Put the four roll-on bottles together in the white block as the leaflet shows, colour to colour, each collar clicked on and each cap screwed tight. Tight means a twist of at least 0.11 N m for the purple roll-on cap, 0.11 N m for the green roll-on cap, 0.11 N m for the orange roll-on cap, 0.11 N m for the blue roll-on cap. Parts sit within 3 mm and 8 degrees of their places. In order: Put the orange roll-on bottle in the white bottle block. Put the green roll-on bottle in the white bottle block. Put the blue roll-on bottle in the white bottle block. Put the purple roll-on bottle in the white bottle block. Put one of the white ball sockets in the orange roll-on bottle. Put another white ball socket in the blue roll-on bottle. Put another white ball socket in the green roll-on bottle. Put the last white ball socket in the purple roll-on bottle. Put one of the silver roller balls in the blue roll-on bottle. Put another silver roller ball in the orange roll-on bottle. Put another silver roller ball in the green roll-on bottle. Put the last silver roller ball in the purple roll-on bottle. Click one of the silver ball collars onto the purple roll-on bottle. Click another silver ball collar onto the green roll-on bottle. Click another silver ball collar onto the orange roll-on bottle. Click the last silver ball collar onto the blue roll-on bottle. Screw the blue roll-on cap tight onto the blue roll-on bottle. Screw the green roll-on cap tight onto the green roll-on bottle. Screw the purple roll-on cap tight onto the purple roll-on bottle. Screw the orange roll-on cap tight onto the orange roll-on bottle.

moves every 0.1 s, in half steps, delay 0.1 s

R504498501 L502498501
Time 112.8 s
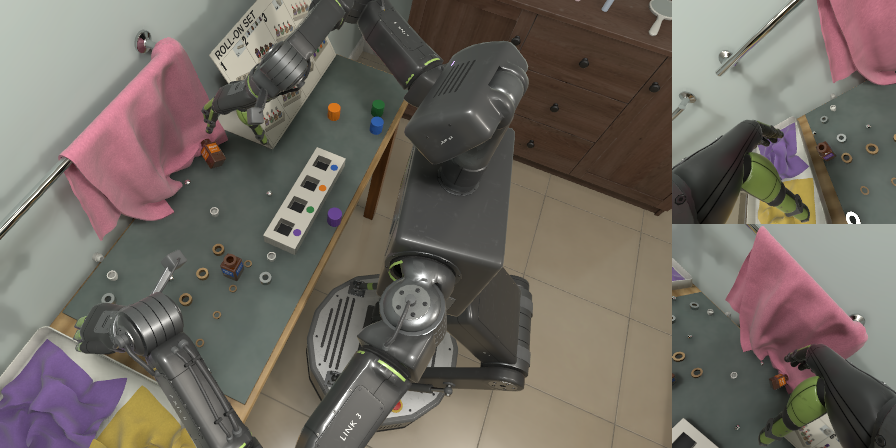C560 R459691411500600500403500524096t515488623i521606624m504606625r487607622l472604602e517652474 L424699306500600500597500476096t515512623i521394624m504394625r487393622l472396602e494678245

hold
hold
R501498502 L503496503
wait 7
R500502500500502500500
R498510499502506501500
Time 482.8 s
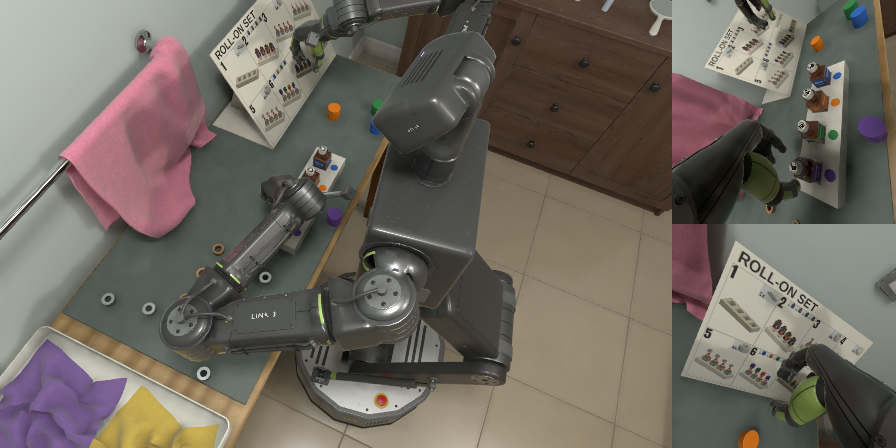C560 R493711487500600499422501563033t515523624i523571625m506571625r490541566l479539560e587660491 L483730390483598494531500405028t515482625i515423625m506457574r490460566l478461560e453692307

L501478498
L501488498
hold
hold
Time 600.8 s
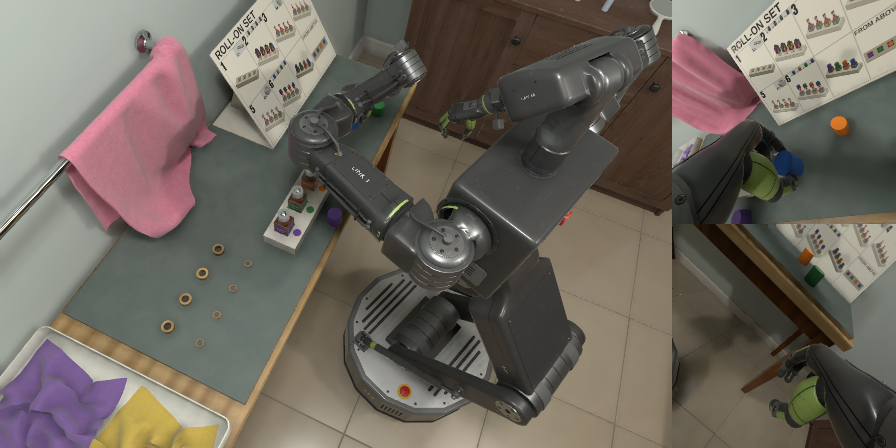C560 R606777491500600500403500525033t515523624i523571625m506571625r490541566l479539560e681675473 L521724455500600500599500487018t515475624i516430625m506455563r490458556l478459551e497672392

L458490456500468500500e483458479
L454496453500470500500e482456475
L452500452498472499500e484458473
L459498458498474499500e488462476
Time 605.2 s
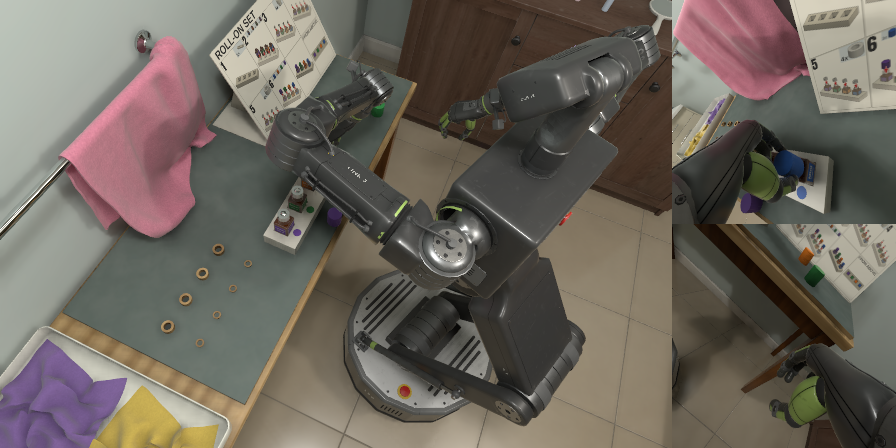C560 R606777491500600500403500525033t515523624i523571625m506571625r490541566l479539560e681675473 L504733438500600500596500527018t515475624i516430625m506455563r490458556l478459551e490662384

hold
L501498498500504500500
L501500498500520500500
L501500498500534500500
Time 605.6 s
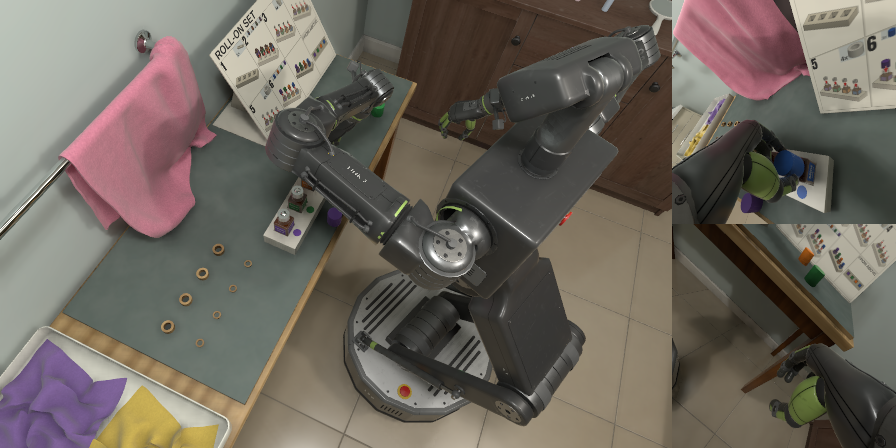C560 R606777491500600500403500525033t515523624i523571625m506571625r490541566l479539560e681675473 L505733438500600500597500526018t516475624i516430625m506455563r490457556l478459551e490662383

L501500496500538500500
L499500496500540500500
L501500498500540500500
L501500498500540500500
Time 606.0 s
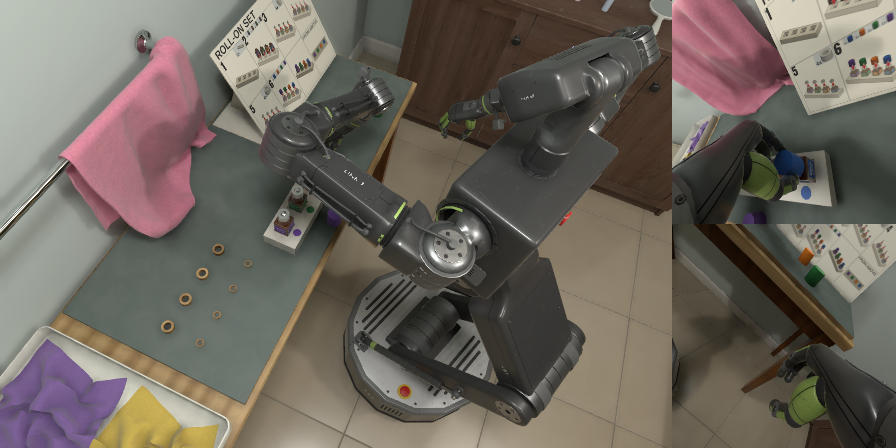C560 R606777491500600500403500525033t515523624i523571625m506571625r490541566l479539560e681675473 L504733438500600500600500499018t517475624i515430625m506455563r490457556l478459551e487660379

L501500498501540498500
L501500496501540498500t499487497i502515496
L501500496502540501500
L501500498502540501500
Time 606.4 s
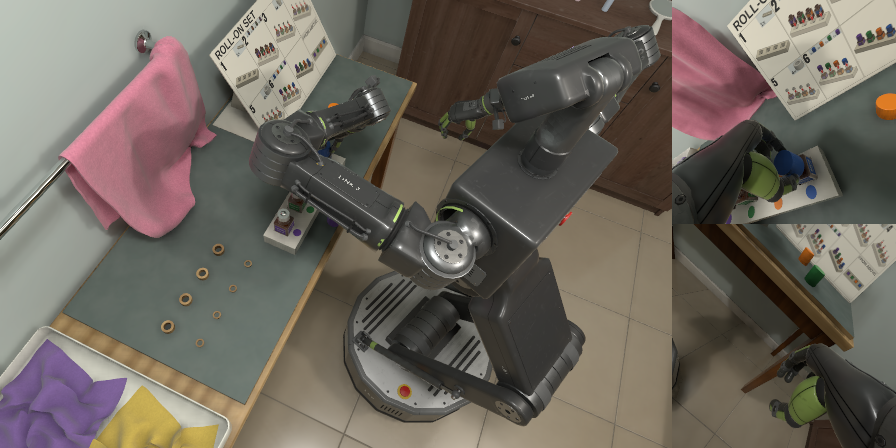C560 R606777491500600500403500525033t515523624i523571625m506571625r490541566l479539560e681675473 L504733438500600500595500470018t517475624i515430625m506455563r490457556l478459551e484659373

L501500498500540500500
L501500496500540500500
L501500496501540498500
L501500498501540498500
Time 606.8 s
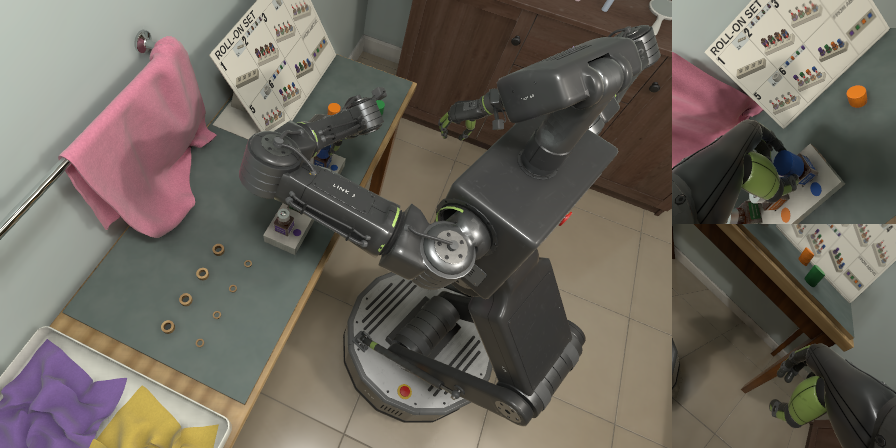C560 R606777491500600500403500525033t515523624i523571625m506571625r490541566l479539560e681675473 L505733438499600500582501443018t516475624i515430625m506455563r490457556l478459551e481659366

L499500498500540500500
L501500496500540500500
L501500496500540500500
L501500496501540498500
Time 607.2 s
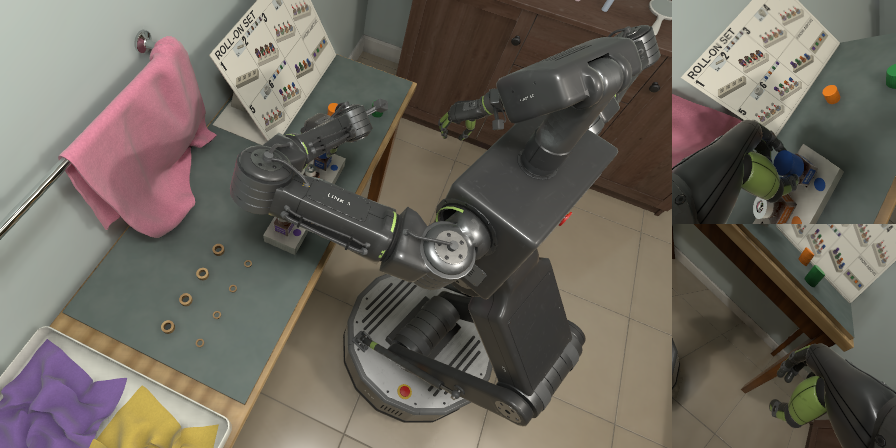C560 R606777491500600500403500525033t515523624i523571625m506571625r490541566l479539560e681676473 L505733438499600500562500421018t516475624i515430625m506455563r490457556l478459551e478659359

L501500496501540498500
L501500496500540500500t499487497
L501500498500538500500
L499500498501534498500
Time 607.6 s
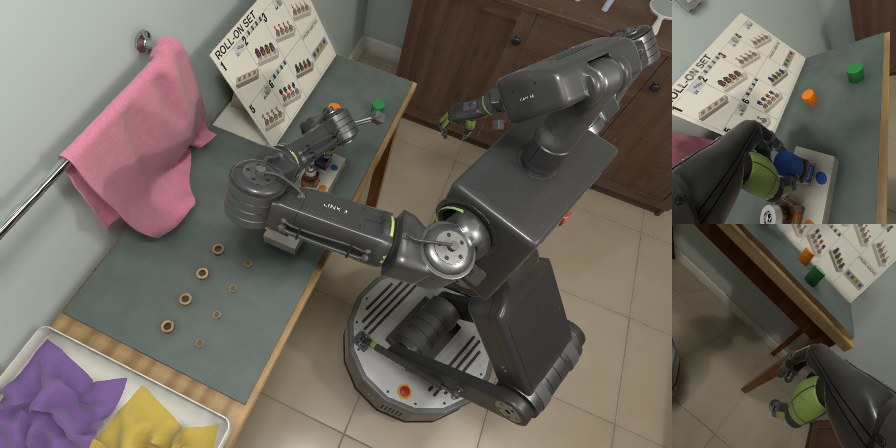C560 R606777491500600500403500525033t515523624i523571625m506571625r490541566l479539560e681676473 L505733438499600500535500406018t516475624i515430625m506455563r490457556l478459551e476659352

L499500498501520498500
L499500496500506500500
hold
hold
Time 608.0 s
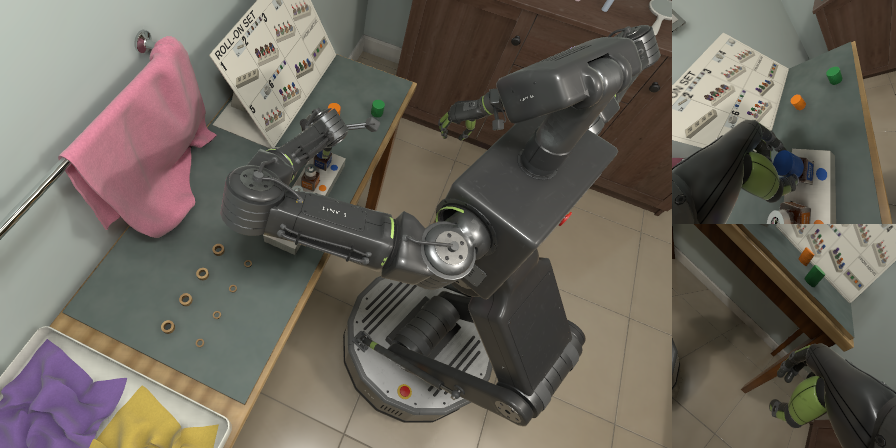C560 R606777491500600500403500525033t515523624i523571625m506571625r490541566l479539560e681676473 L505733438500600500519500402018t515475624i515430625m506455563r490457556l478459551e475659350

L499500498500504500500
L499500498500518500500
L499500498500532500500
L499500498500538500500
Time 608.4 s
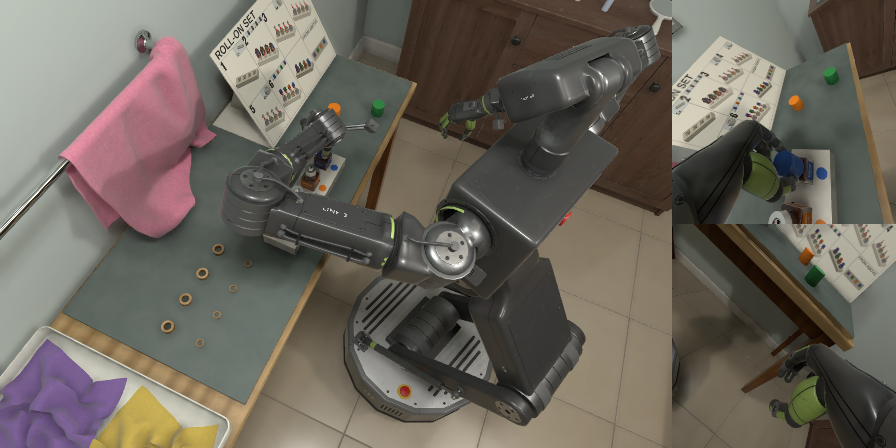C560 R606777491500600500403500525033t515523624i523571625m506571625r490541566l479539560e681676473 L505733438500600500513500401018t515475624i515430625m506455563r490457556l478459551e475658349

L501500496500538500500
L499500498500538500500
L499500498500538500500
L499500498500538500500
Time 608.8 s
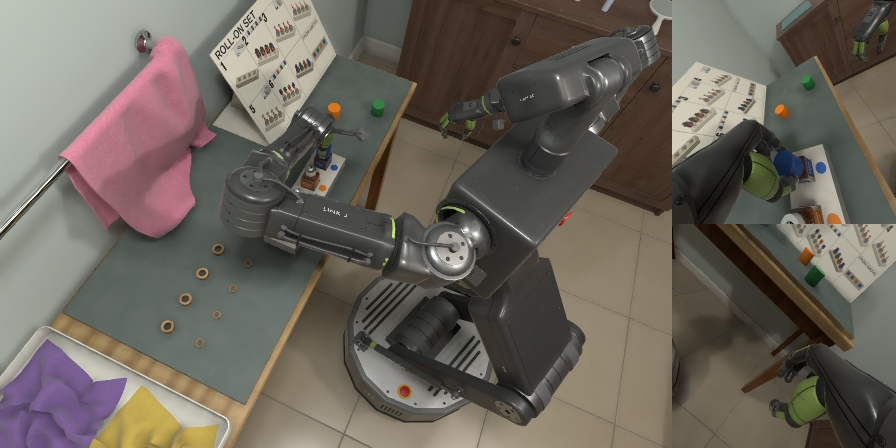C560 R606777491500600500403500525033t515523624i523571625m506571625r490541566l479539560e681676473 L504733438500600500485500401018t515475624i515430625m506455563r490457556l478459551e475657348

L499500498500538500500
L501502498500540500500
L501500496500540500500
L501500496500540500500
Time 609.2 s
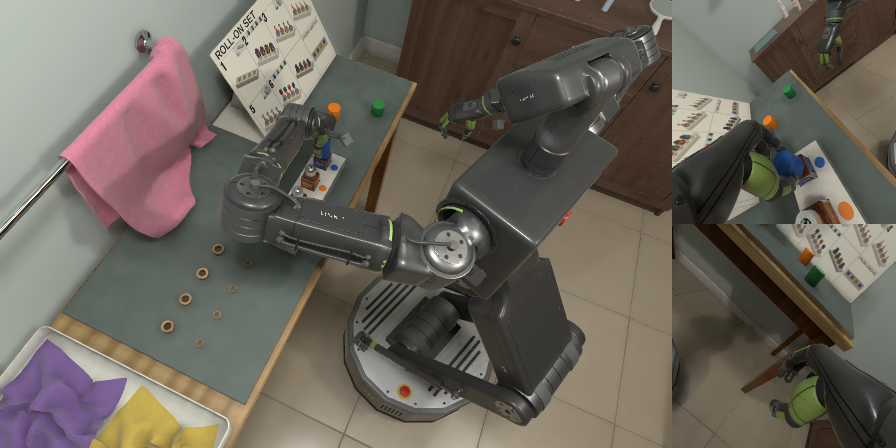C560 R606777491500600500403500525033t515523624i523571625m506571625r490541566l479539560e681676473 L504733438500600500458500409018t515475624i515431625m506455563r490457556l478459551e474662348

L501502498500540500500
L501500498500540500500
L501500496500538500500
L501502496500538500500
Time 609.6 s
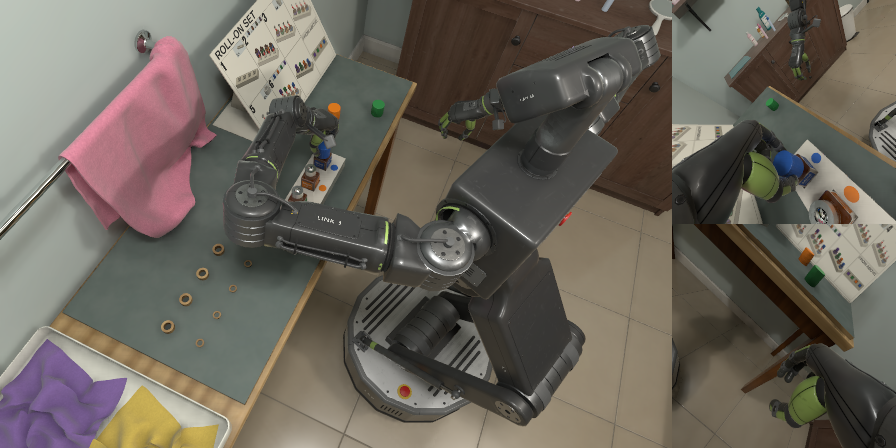C560 R606777491500600500403500525033t515523624i523571625m506571625r490541566l479539560e681675473 L504733438500600500433500426018t515475624i515431625m506455563r490457556l478459551e474669350

L501502496500540500500
L501500498499540502500
L501500498499538502500
L501502498500538500500
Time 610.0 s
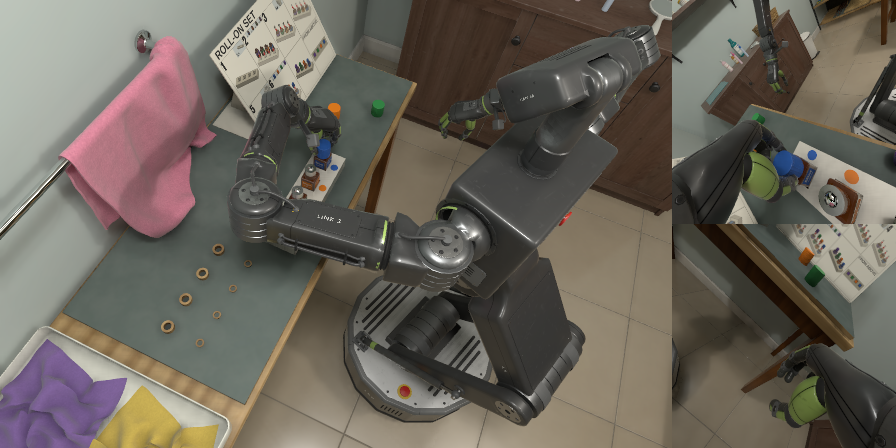C560 R606777491500600500403500525033t515523624i523571625m506571625r490541566l479539560e681675473 L504733438500600500415500448018t515475624i515431625m506455563r490457556l478459551e475674355

L501502496500540500500
L501500496500540500500
L501500496499534502500
L501500498499520502500
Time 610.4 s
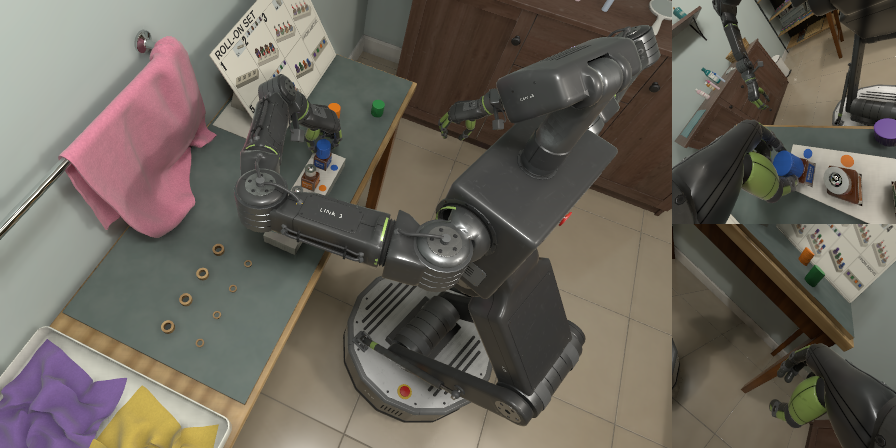C560 R606777491500600500403500525033t515523624i523571625m506571625r490541566l479539560e681675473 L505733438501600501403501475018t515475624i515431625m506455563r490457556l478459551e477677362

hold
L499500496
hold
L499500498500504500500
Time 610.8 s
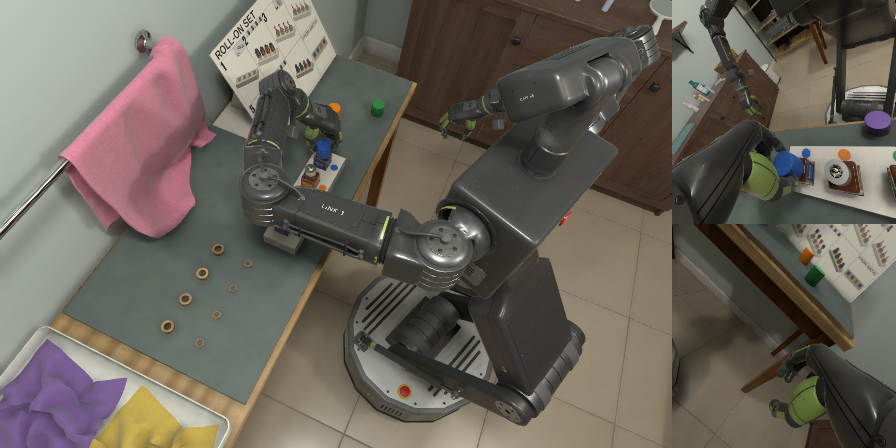C560 R606777491500600500403500525033t515523624i523571625m506571625r490541566l479539560e681675473 L505733438500600500401500483018t515475624i515431625m506455563r490457556l478459551e478677364

L501500498500518500500
L501500498500530500500
L501500496500536500500
L501500496500536500500
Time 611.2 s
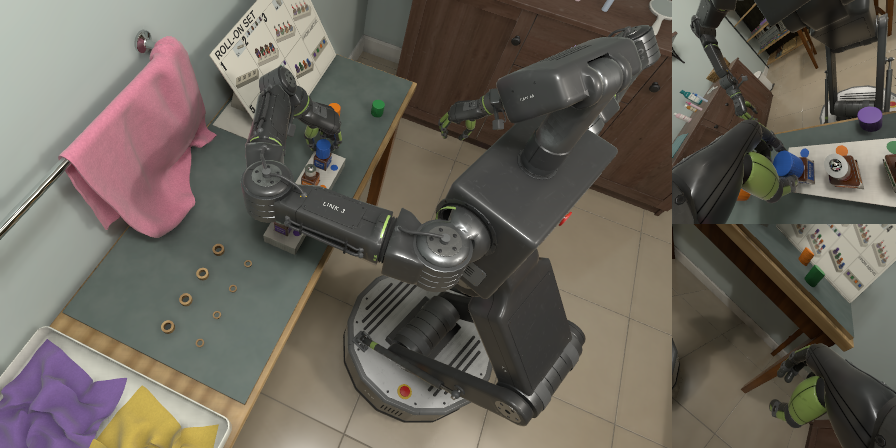C560 R606777491500600500403500525033t515523624i523571625m506571625r490541566l479539560e681675473 L504734438500600500400500495018t515475624i515431625m506455563r490457556l478459551e480677367

L501502496500536500500
L501500496499536502500t502486497i502513497
L501500498499536502500
L501500498500536500500
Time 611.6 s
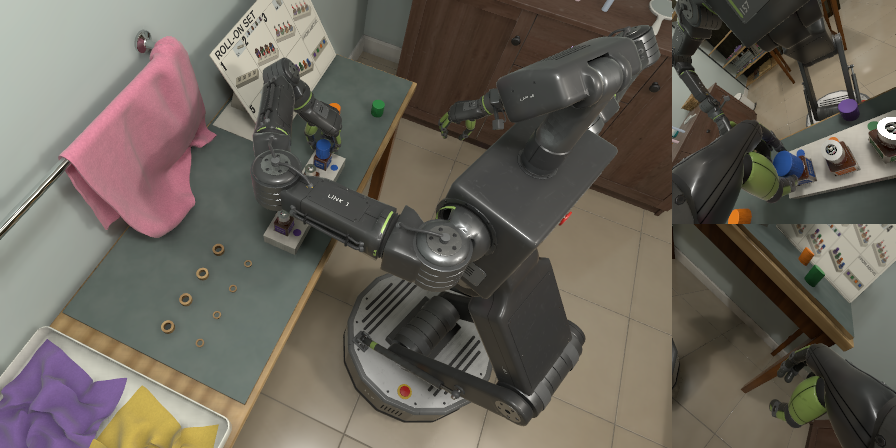C560 R606777491500600500403500525033t515523624i523571625m506571625r490541566l479539560e681675473 L505734438500600500403500522018t515476624i515431625m506455563r490457556l478459551e483678374

L499500496500536500500
L499500496500536500500
L501500496499536502500
L501500498499538502500
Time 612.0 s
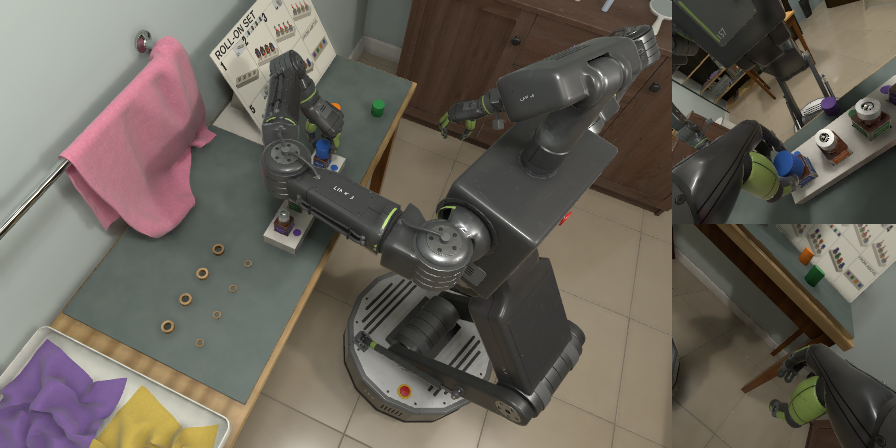C560 R606777491500600500403500525033t515523624i523571625m506571625r490541566l479539560e681675473 L505734438501600500412500548018t515476624i516431625m506455563r490457556l478459551e487678380

L499500498500538500500
L499500496500536500500
L501500496499536502500
L499500496499536502500
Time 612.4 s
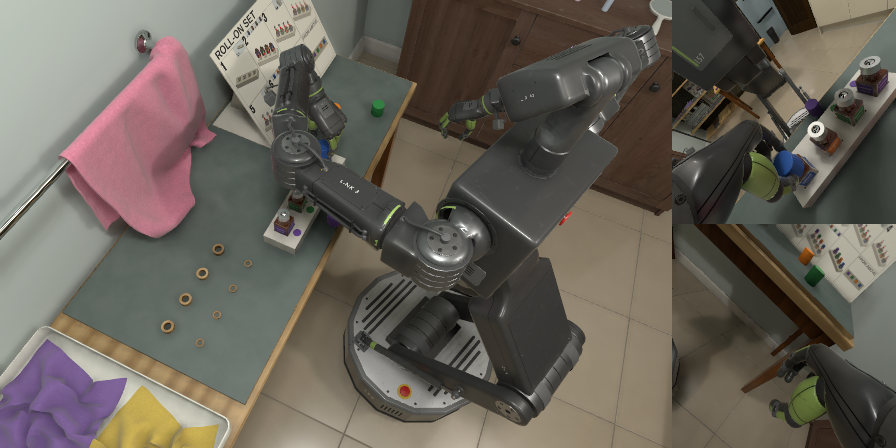C560 R606777491500600500403500525033t515523624i523571625m506571625r490541566l479539560e681675473 L505734438501600500428500570018t516476624i516431625m506455563r490457556l478459551e491678385

L499500498500536500500
L499500498500536500500
L501500498499536502500
L499500496499536502500
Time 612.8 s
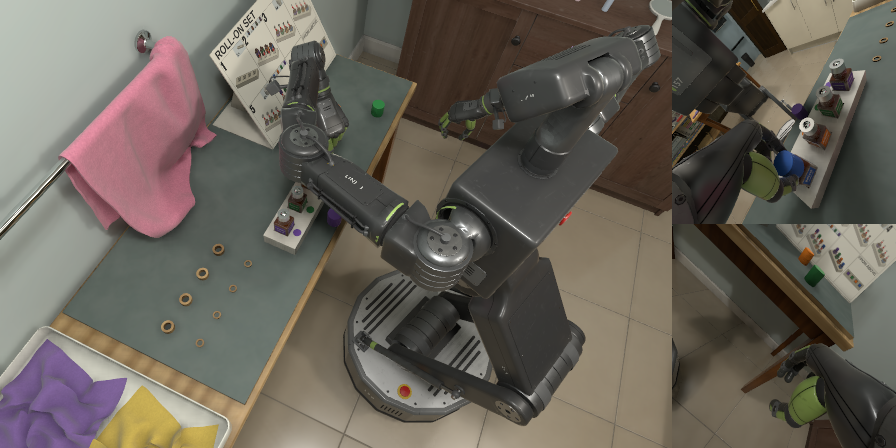C560 R606777491500600500403500525033t515523624i523571625m506571625r490541566l479539560e681675473 L505734438501600500450500586018t516476624i516431625m506455563r490457556l478459551e494678389

L499500498502536501500
L499500498500532500500
L499498496500518500500
hold
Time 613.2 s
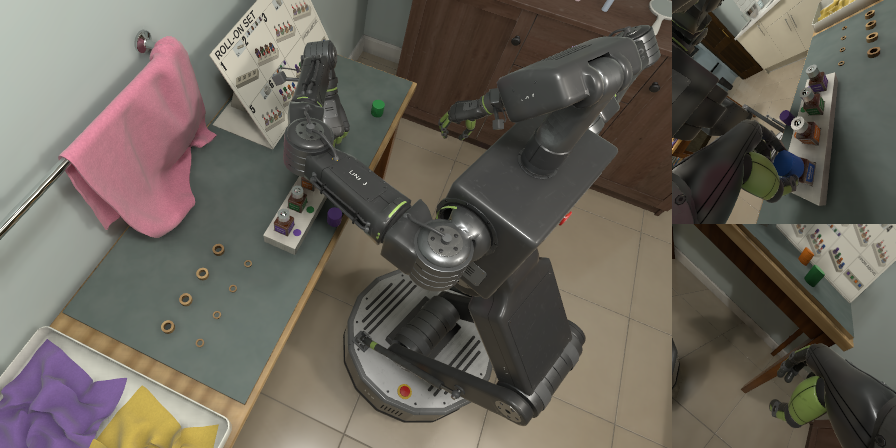C560 R606777491500600500403500525033t515523624i523571625m506571625r490541566l479539560e681675473 L505734438500600500473500596018t516476624i516431625m506455563r490457556l478459551e496675391

L499500498
hold
hold
Le503490503
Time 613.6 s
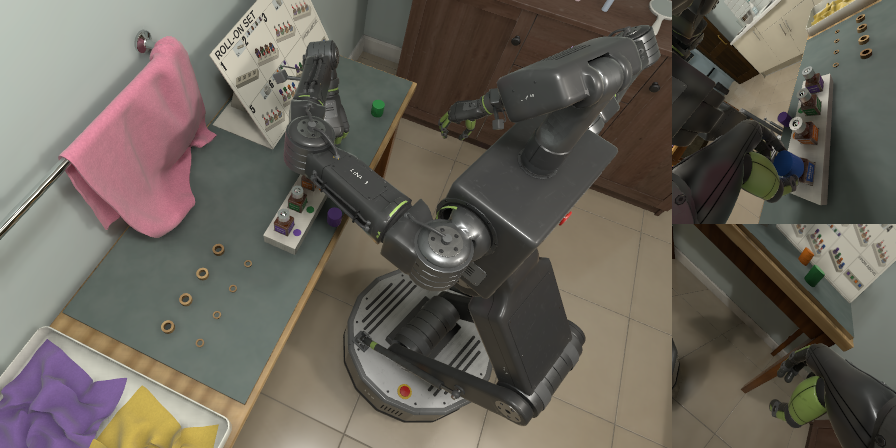C560 R606777491500600500403500525033t515523624i523571625m506571625r490541566l479539560e681675473 L505734438501600500476500597018t516476624i516431625m506455563r490457556l478459551e496675391

Lt500491498i500509498
Lt500498500i500502500
L499500496t500502500i500498500
Lt501504500i501496500
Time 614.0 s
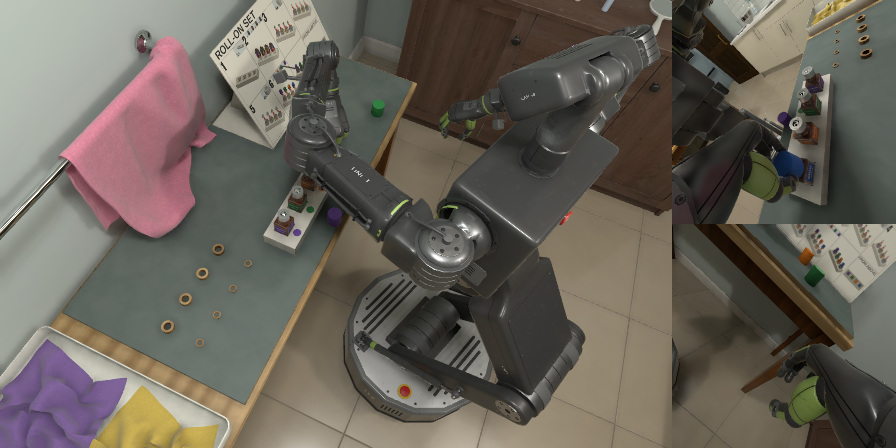C560 R606777491500600500403500524033t515523624i523571625m506571625r490541566l479539560e681675473 L505734438500600500476500597019t515476625i515431625m506455563r490457556l478459551e496674391

Lt501507500i501493500m500500501r500501501l500500501
Lt500512499i500489500m500501505r500503503l500501503
Lt499509500i499492500m500502507r500502506
Lt499505500m500502508r500500505l501502506
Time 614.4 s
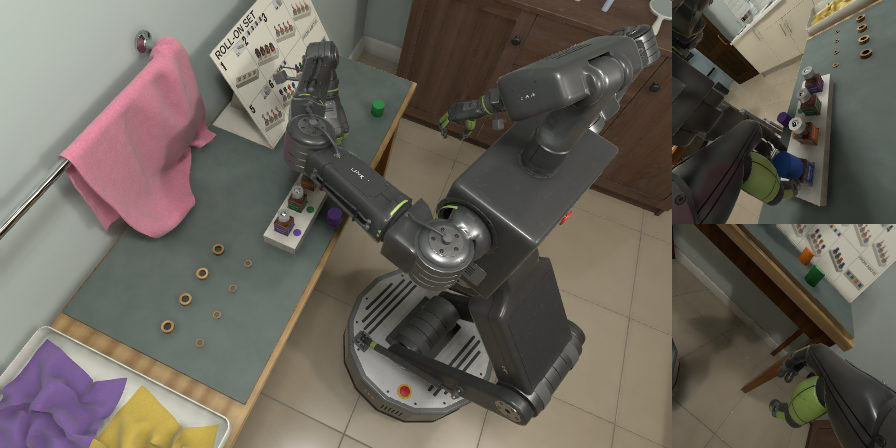C560 R606777491500600500403500525033t515523624i523571625m506571625r490541566l479539560e681675473 L504734438500600500476500597029t516483625i516423625m506455564r490458557l478459552e496674391

Lm500500506r500500503l500500504
Lt500499500m500500504r500500502l500500503
Lr500500502l500500502
Lm500500502r500500502
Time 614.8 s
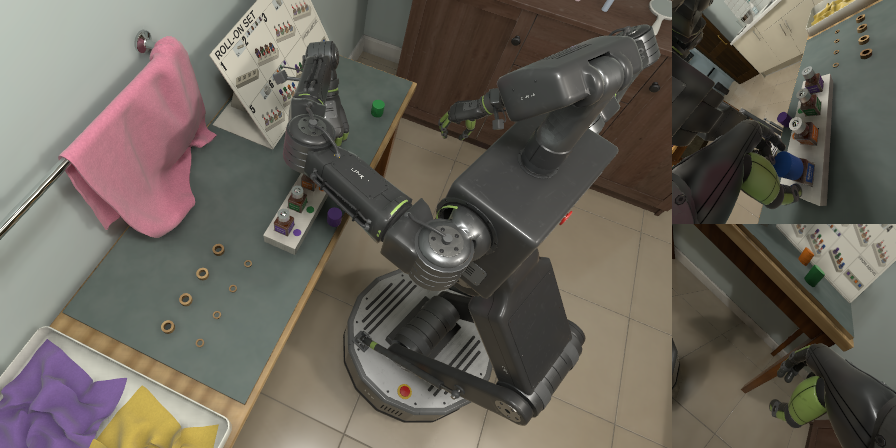C560 R606777491500600500403500525033t515523624i523571625m506571625r490541566l479539560e681675473 L504734438500600500476500597035t515488624i515419625m506457573r490459563l478460557e496674391

L499498498500492500500m500500501r500500502
L499498498500462500500r500500502l500500501
L501498496499432502500
L501498496500420500500r500501501
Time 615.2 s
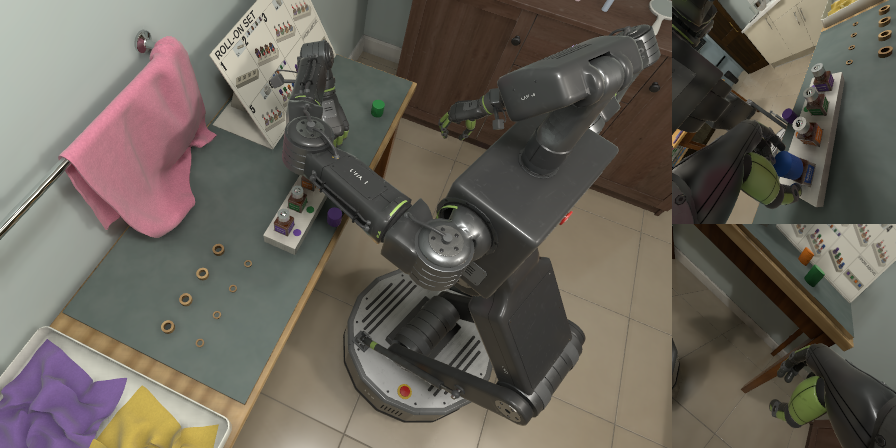C560 R606777491500600500403500525033t515523624i523571625m506571625r490541566l479539560e681675473 L504734438500600500458500591035t515488624i515419625m506457574r490459565l478461559e496675391

L501498498500420500500e470508463
L499498498500422500500
L501498498500422500500
L501498498500420500500e460504440
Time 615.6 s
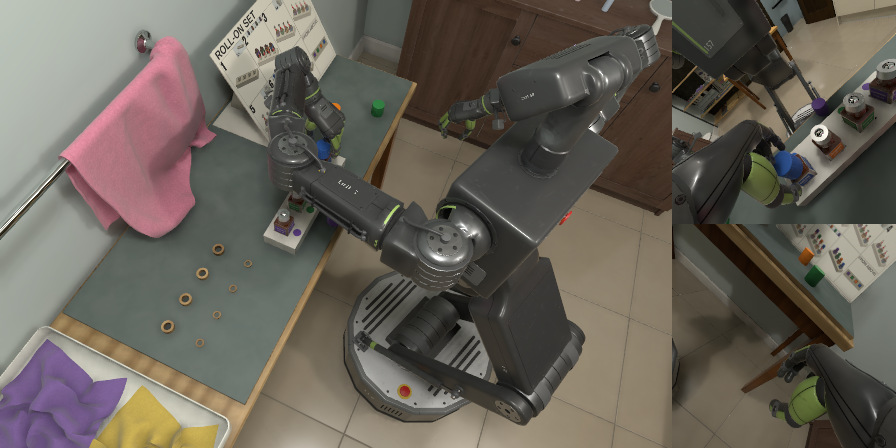C560 R606777491500600500403500525033t515523624i523571625m506571625r490541566l479539560e681675473 L504734438500600499414500551035t515488624i515419625m506457574r490460566l478460559e489677383

L499498498500420500500
L499498496501420498500e462498432
L501496496502420499500
L501498498500420500500
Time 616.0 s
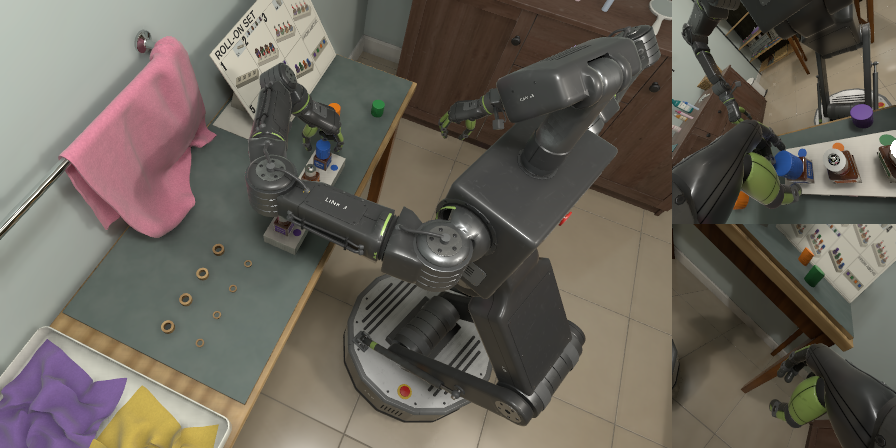C560 R606777491500600500403500525033t515523624i523571625m506571625r490541566l479539560e681675473 L504734438500600499400500493035t515488624i515419625m506457574r490460566l478460559e481678369

L501500498500422500500e476492434
L501500496500420500500
L499498496502420501500e483470440
L499498496502420501500
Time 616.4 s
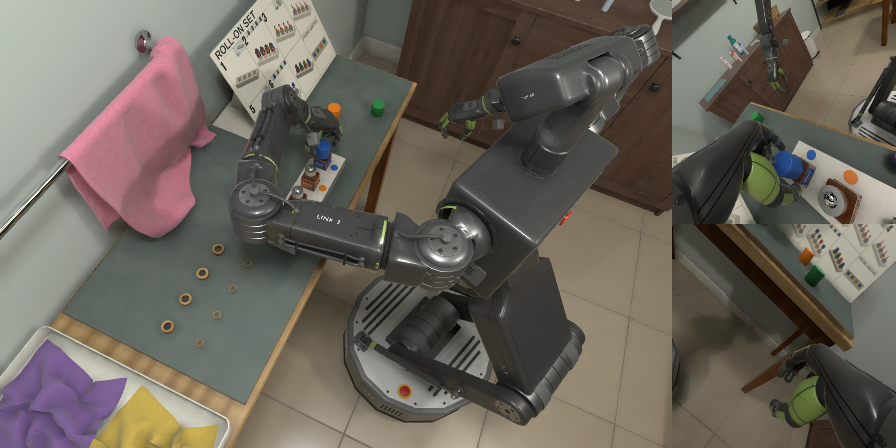C560 R606777491500600500403500525033t515523624i523571625m506571625r490541566l479539560e681675473 L504734438501600498422500438035t515488624i515419625m506457574r490460566l478460559e475675354

L501496496500424500500e496446468
L501496496501432498500
L501496498500440500500e505442495
L501498496500442500500e505460503
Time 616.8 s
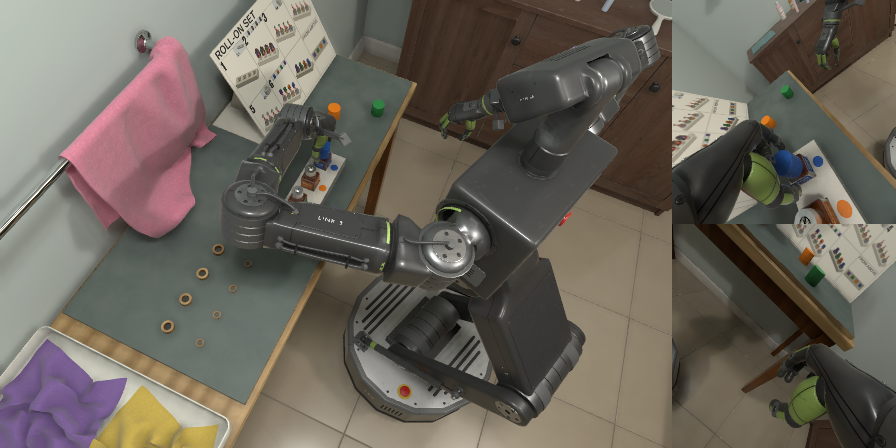C560 R606777491500600500403500525033t515523624i523571625m506571625r490541566l479539560e681676473 L504734438501600499465500406035t515488624i515419625m506457574r490460566l478460559e474665347

L503498497500440500500e500502500
L499498498500438500500e495540497
L496498499500432500500
L498496499500424500500
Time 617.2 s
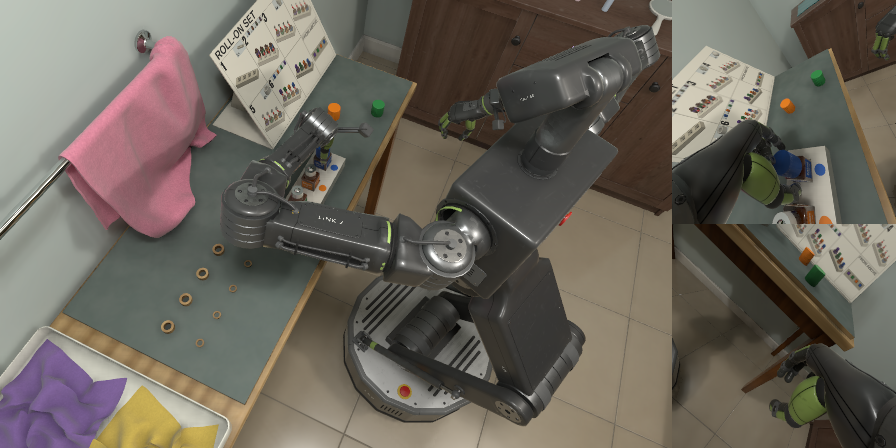C560 R606777491500600500403500525033t515523624i523571625m506571625r490541566l479539560e681676473 L504734438502600499509499400035t515488624i515419625m506457574r490460566l478460559e474664346

L500496500500420500500
L500496500499420502500
L501498498499446502500
hold
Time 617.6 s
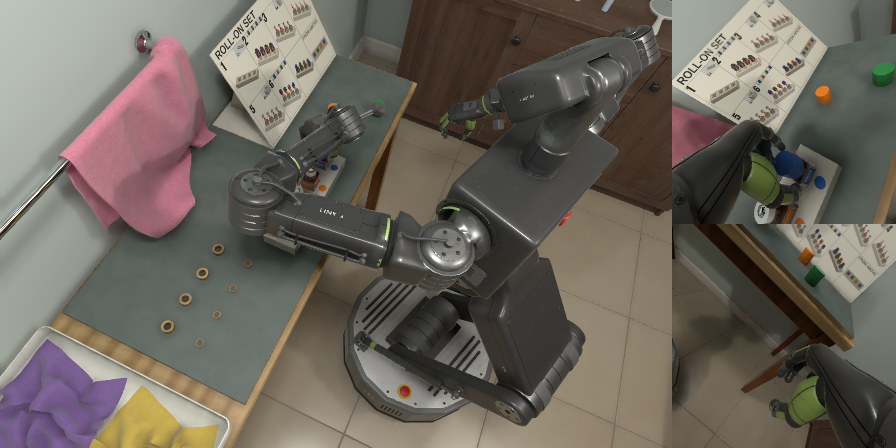C560 R606777491500600500403500525033t515523624i523571625m506571625r490541566l479539560e681676473 L504733438502600500561499421035t515488624i515419625m506457574r490460566l478460559e475668355

L499500496500496500500
hold
hold
L501498498
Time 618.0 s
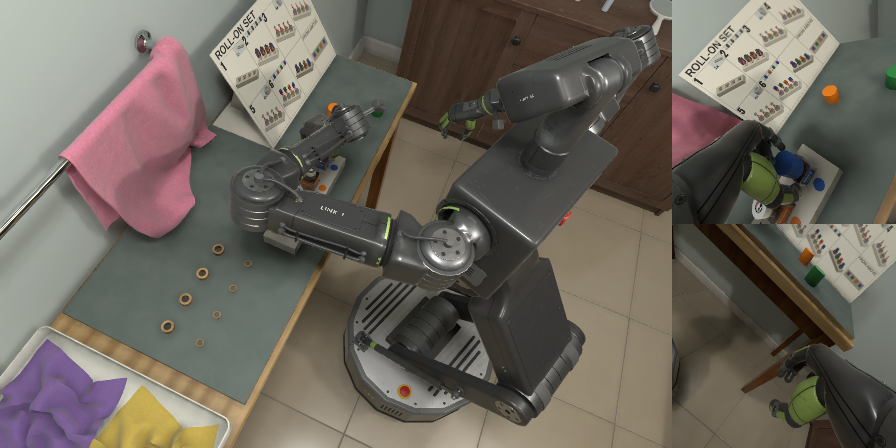C560 R606777491500600500403500525033t515523624i523571625m506571625r490541566l479539560e681675473 L504734438502600501564499424035t515488624i515419625m506457574r490460566l478460559e476668357

hold
Lt500495500i500505500
L501498498499500502500
Li500505500
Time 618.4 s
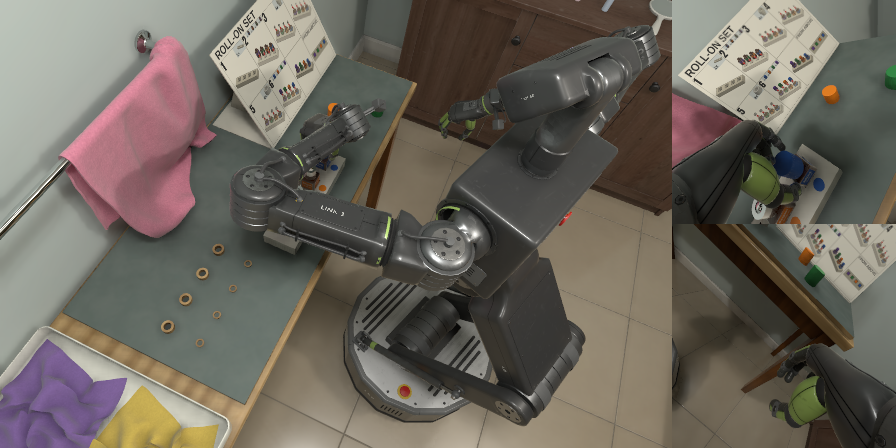C560 R606777491500600500403500525033t515523624i523571625m506571625r490541566l479539560e681675473 L504734438501600500564499423032t515486624i515421625m506457574r490460566l478460559e476668357

Lt500496500i500505500
Lt500496500i500505500
hold
Lt500496500i500504500
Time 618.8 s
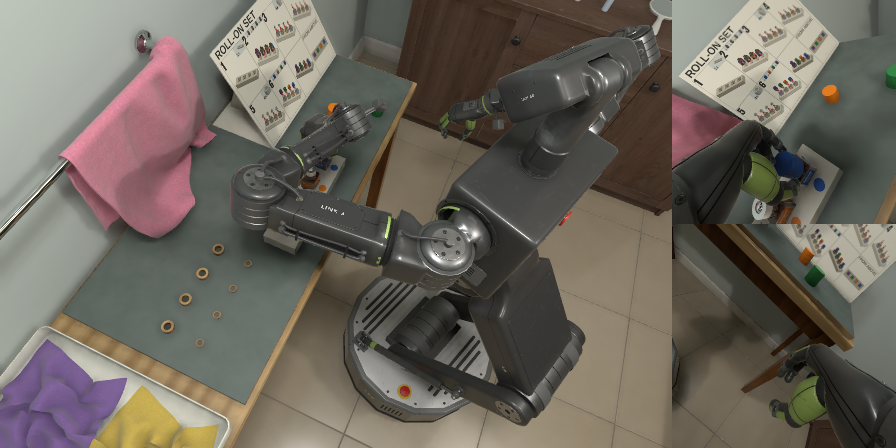C560 R606777491500600500403500525033t515523624i523571625m506571625r490541566l479539560e681675473 L504734438501600500564500423024t515481624i515427625m506457574r490460566l478460559e476668357

Lt500496500i500504500
Lt500496500i500504500
Lt500496500i500499500
Lt500498500i500502500
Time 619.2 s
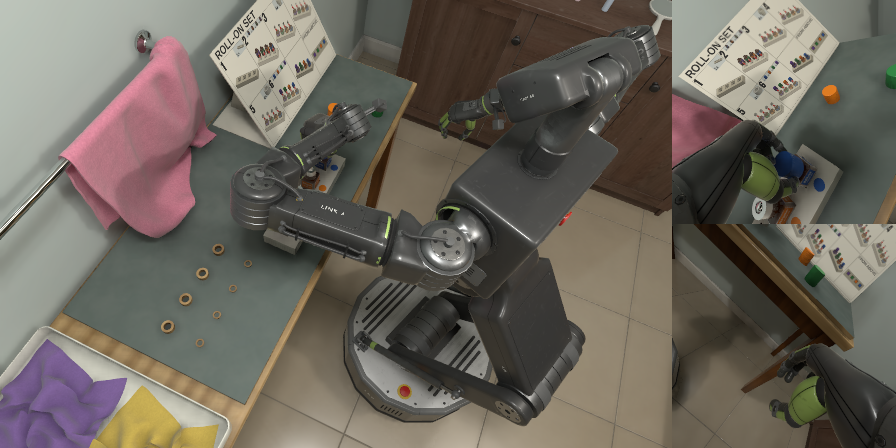C560 R606777491500600500403500525033t515523624i523571625m506571625r490541566l479539560e681675473 L504734438501600500564500423020t515478625i515430625m506457574r490460566l478460559e476668357

Lt500493498i501508498m500500498r500500499l501500499
Lt501488497i502514497m500500497r500500497l501500497
Lt501487496i502515496m500500497
Lt501486497m500500497r500500497
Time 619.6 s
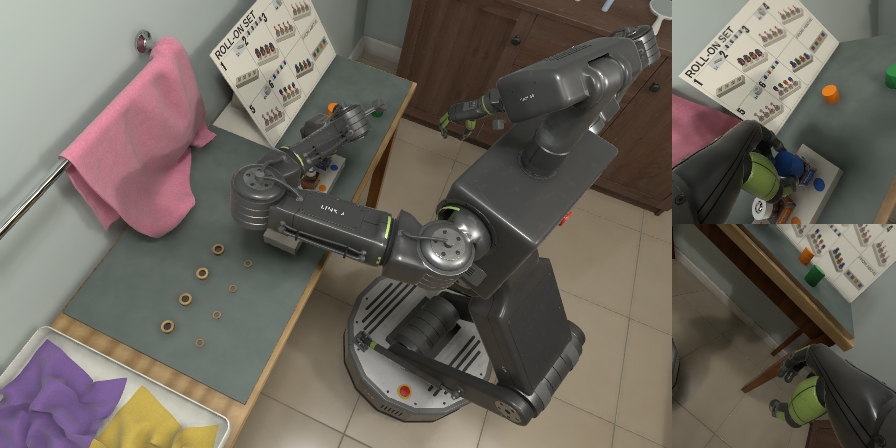C560 R606777491500600500403500525033t515523624i523571625m506571625r490541566l479539560e681675473 L504734438501600500564499423017t516476624i516431625m506457572r490460564l479460557e476668357

L501498498500504500500m500500497r500500497l500500498
L501500498500516500500m500500497l500500498
L501500498500526500500m500500497r500500497l500499498
L501502496500528500500
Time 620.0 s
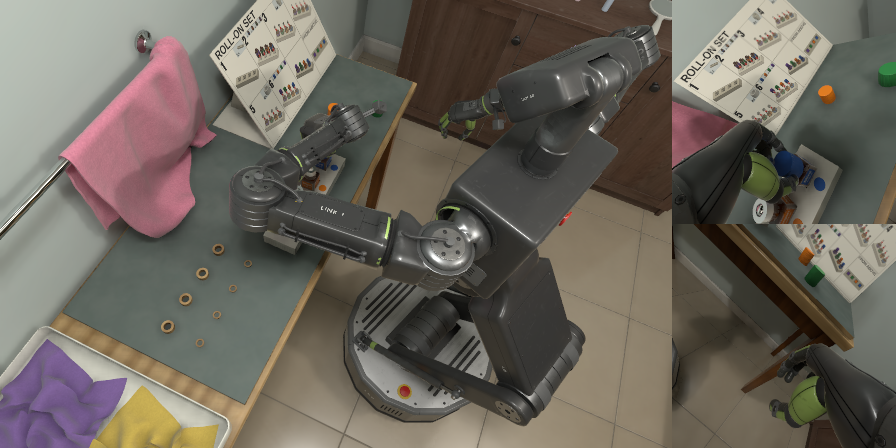C560 R606777491500600500403500525033t515523624i523571625m506571625r490541566l479539560e681675473 L504734438500600500558499419017t516476624i515431625m506457568r490460561l479460555e476668356

L499502496500528500500m500500497r500499497l500499498
L501500498500530500500
L501500498500530500500m500500497l500499498
L499502496501528498500m500499498r499499498l500499498
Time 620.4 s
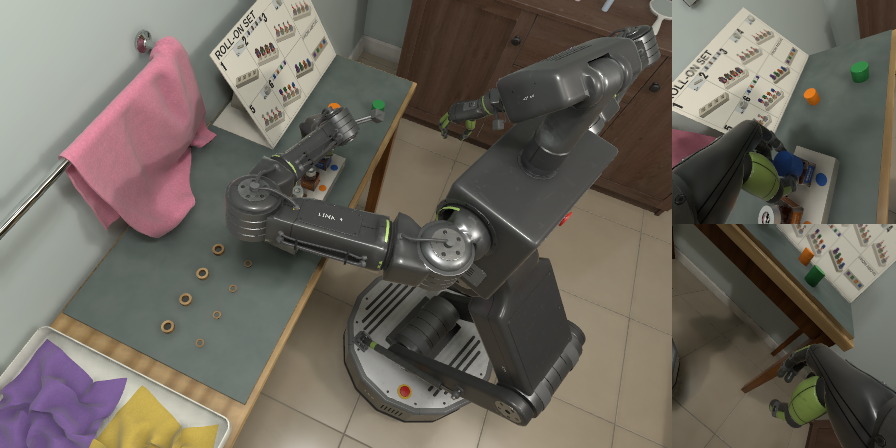C560 R606777491500600500403500525033t515523624i523571625m506571625r490541566l479539560e681676473 L504734438500600499539499408017t516476624i515431625m506457565r491459558l479459553e475668352

L499502496501528498500
L501500496500530500500
L501500496500530500500i502514497m500499499r500498499
L501502498500530500500
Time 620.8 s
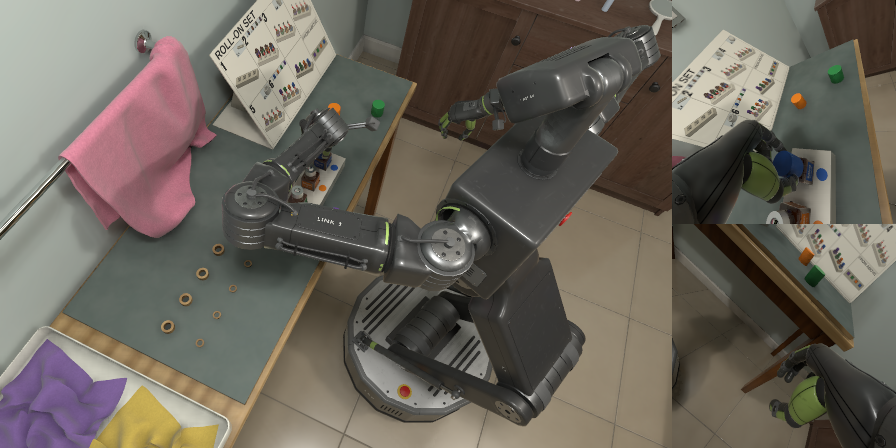C560 R606777491500600500403500525033t515523624i523571625m506571625r490541566l479539560e681676473 L504734438500600499518499402017t516475624i515431625m506456563r490459556l478458551e474668348

L501502496500528500500
L501500496500528500500
L499500498501530498500
L499502496501530498500
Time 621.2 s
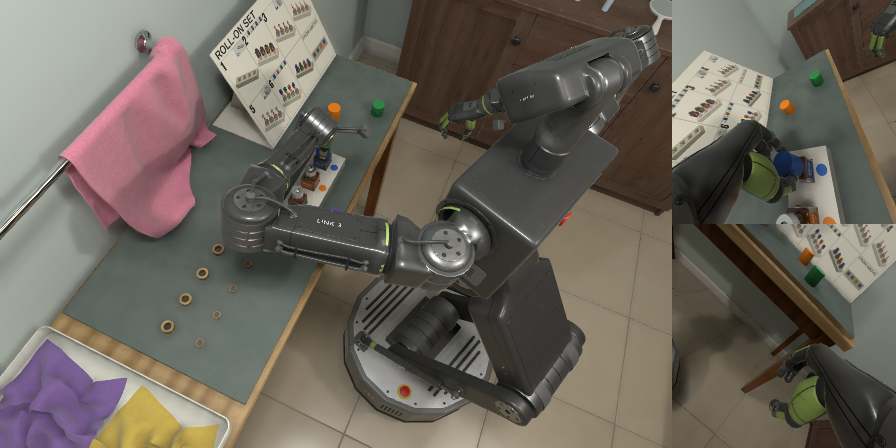C560 R606777491500600500403500525033t515523624i523571625m506571625r490541566l479539560e681676473 L504734438500600499496499400018t516475624i515431625m506455563r490457556l478458551e474667346

L499500496500528500500
L501500496500528500500
L501502498500530500500
L501502498500530500500
